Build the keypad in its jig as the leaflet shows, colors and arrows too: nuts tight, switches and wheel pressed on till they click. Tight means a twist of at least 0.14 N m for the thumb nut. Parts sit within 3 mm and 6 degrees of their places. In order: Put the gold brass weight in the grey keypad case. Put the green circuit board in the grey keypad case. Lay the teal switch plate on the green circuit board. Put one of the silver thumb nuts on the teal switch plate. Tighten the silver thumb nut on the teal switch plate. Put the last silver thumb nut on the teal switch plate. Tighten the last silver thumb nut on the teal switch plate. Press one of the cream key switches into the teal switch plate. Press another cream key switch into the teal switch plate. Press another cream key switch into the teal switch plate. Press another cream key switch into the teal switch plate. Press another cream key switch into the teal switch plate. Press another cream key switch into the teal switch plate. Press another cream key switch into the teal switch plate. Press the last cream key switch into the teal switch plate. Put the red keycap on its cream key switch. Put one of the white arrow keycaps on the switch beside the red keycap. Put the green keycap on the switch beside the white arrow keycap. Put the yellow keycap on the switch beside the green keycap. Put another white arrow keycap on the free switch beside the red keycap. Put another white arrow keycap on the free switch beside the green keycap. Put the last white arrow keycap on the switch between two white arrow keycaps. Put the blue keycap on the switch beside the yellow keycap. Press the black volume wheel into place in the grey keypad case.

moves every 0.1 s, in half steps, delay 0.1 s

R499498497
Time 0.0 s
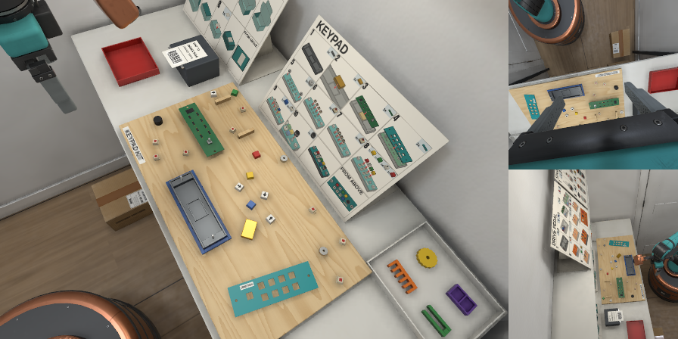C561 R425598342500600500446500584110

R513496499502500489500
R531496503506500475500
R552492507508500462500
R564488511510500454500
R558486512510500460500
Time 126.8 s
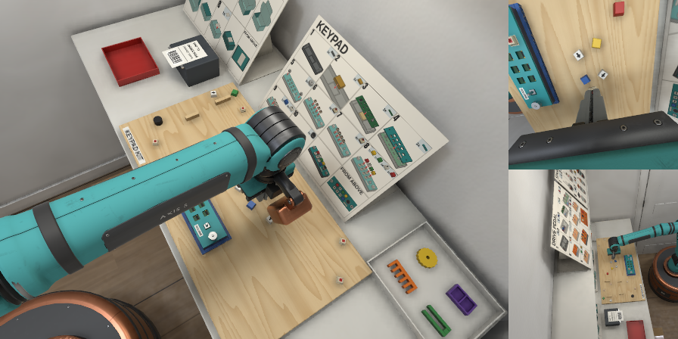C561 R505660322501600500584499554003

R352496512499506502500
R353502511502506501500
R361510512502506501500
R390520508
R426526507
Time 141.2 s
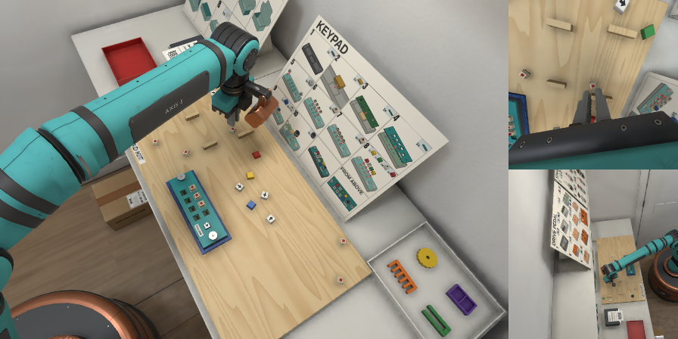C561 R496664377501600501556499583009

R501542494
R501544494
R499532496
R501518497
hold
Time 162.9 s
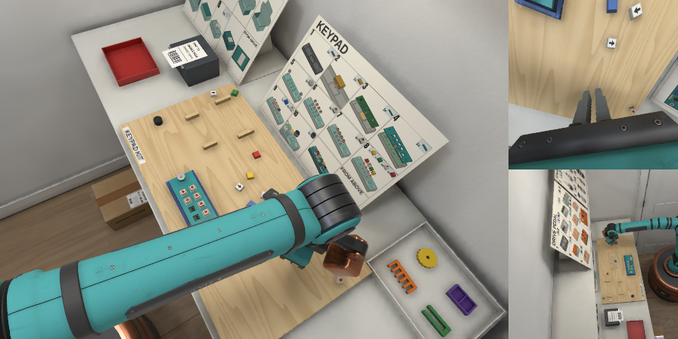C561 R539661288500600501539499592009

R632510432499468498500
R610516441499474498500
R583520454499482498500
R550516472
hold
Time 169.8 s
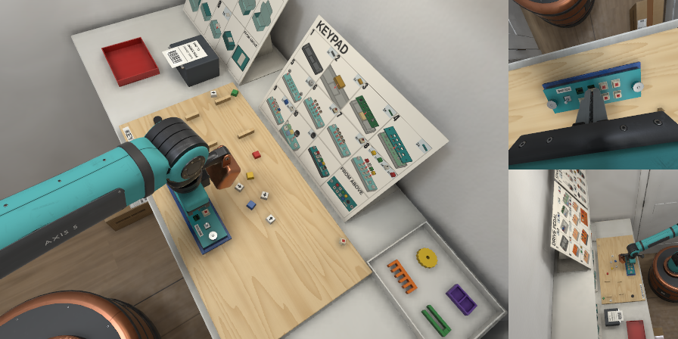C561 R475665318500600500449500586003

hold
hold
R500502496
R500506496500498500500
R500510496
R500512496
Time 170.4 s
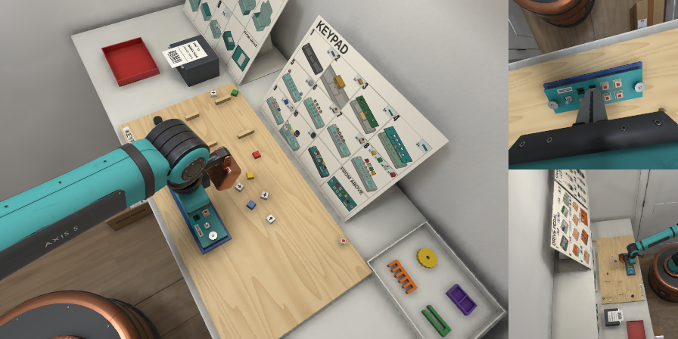C561 R475666317500600500449500586003

R499512497
R499514497
hold
hold
R501508498
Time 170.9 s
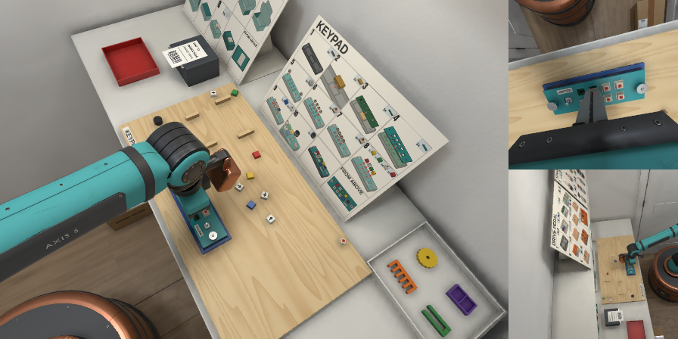C561 R475666317500600501449499586003

R501504498
hold
hold
hold
R501492498
R501482498
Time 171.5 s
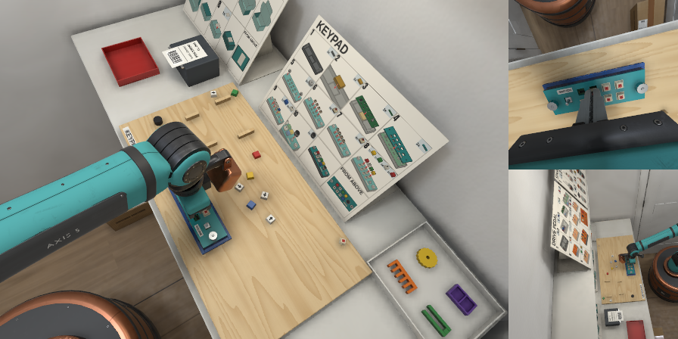C561 R475666317500600500449499586003

R501480498
hold
hold
hold
hold
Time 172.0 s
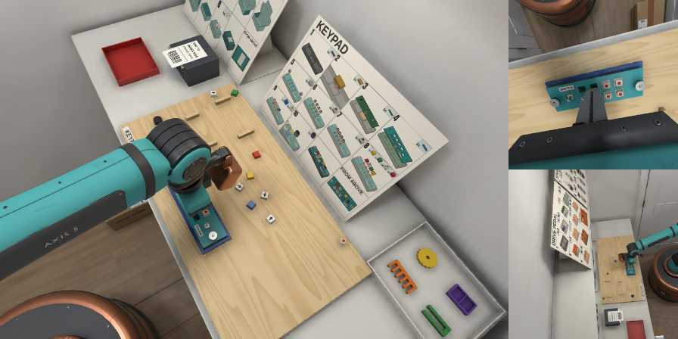C561 R475664317500600500449500586003

hold
hold
R498498499
R497498501
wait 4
R497506498
R495512497
R495516497
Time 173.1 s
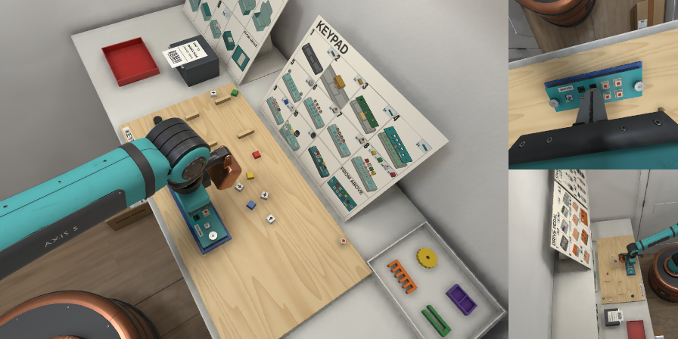C561 R475665317500600500449500586003

R497514498
R499514497
R499512497
R499514497
hold
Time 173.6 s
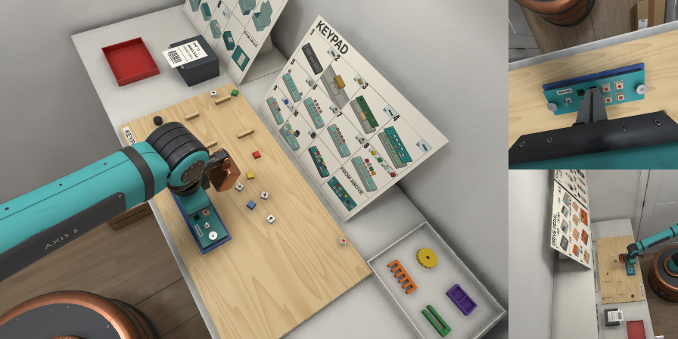C561 R475666317500600501449499586003

R501508498
R500504500
hold
hold
hold
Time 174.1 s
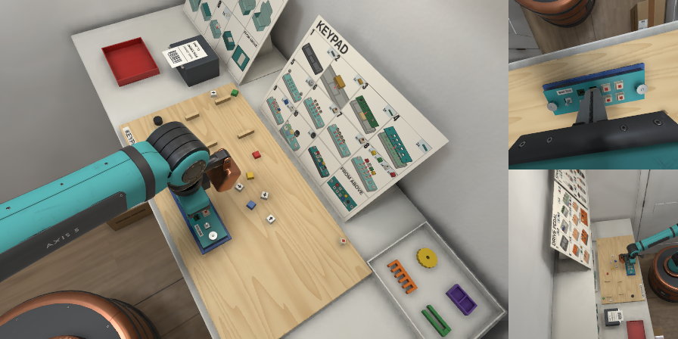C561 R475666317500600500449500586003

R498492496
R498482496
R496482495
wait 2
R498494499
hold
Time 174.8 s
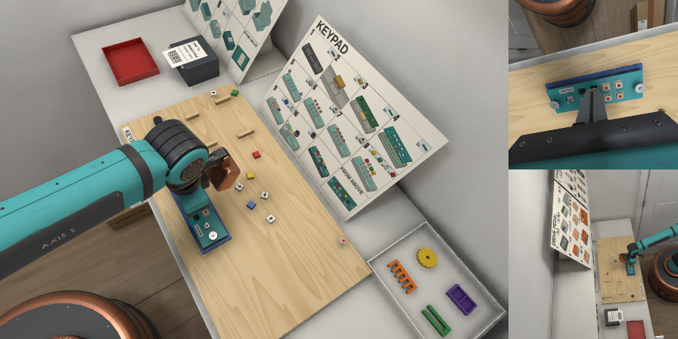C561 R474664316500600500449500586003

hold
R500504500
R502510501
R500514500
R500516500
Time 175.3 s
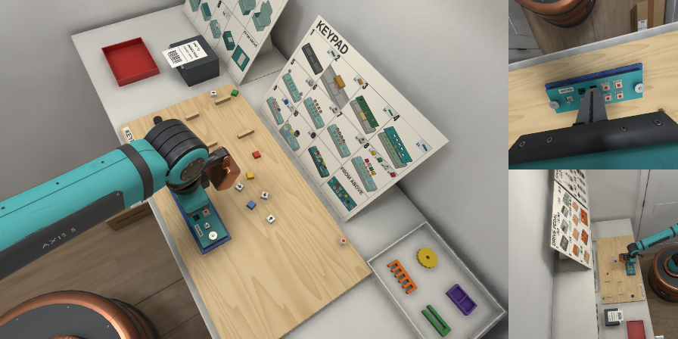C561 R475665317500600500449500586003

R498514499
R498514499
hold
hold
R498508499
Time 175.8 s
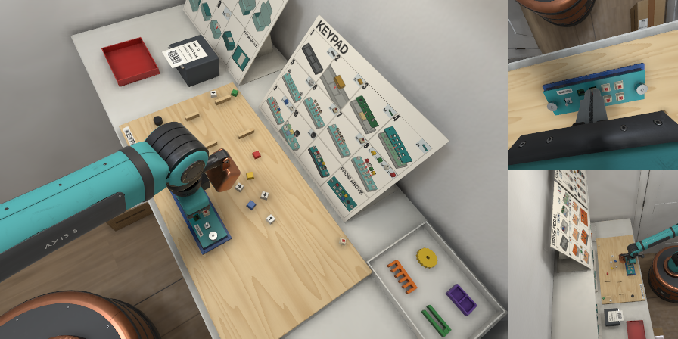C561 R475666317500600501449500586003

R497504501
hold
hold
hold
R497492501
R497484501
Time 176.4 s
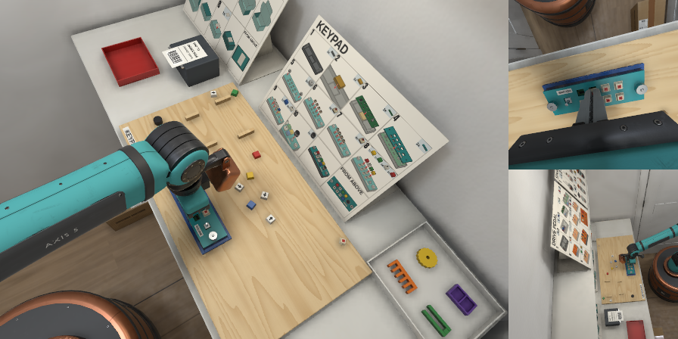C561 R475666317500600500449500586003

R497482501
R498484499
hold
hold
hold
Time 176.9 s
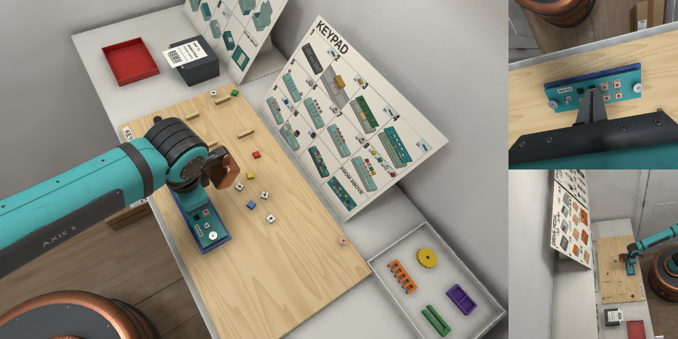C561 R474664317500600500449500586003

R499504497
R499510497
R501514498
R501516498
R501514498
R498512499
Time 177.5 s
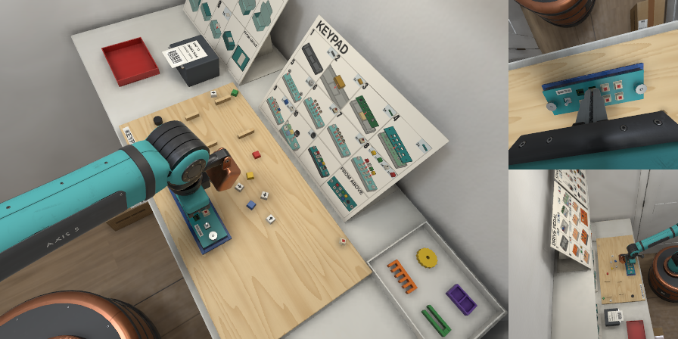C561 R475666317500600501449499586003

R498514499
R500512500
R500508500
R501504498
hold
R501504498
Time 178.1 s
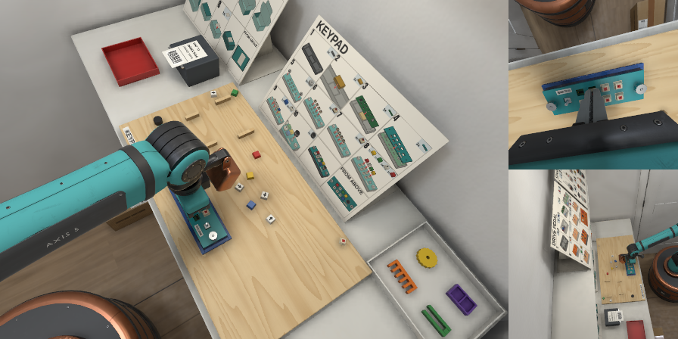C561 R475666317500600500449499586003

hold
hold
R500492500
R498484499
R498482499
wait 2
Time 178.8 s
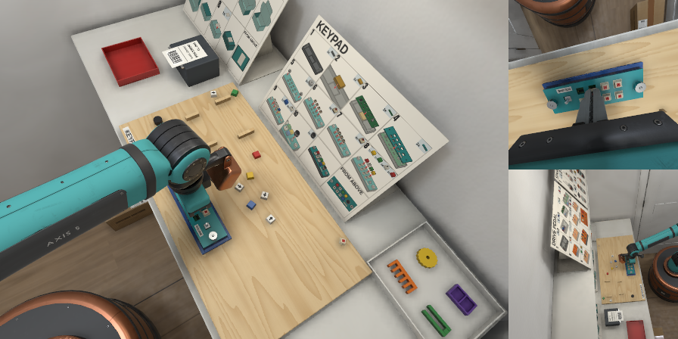C561 R475665317500600500449500586003

hold
hold
R498500496
R496502495
R494506494
R495506497
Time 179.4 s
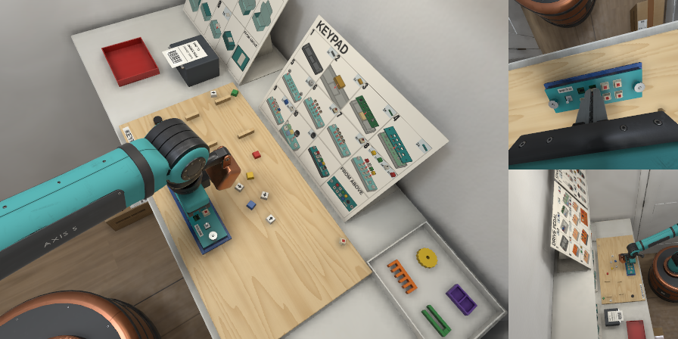C561 R475665317500600500449500586003

R497508498
R499510497
R499512497
R499514497
hold
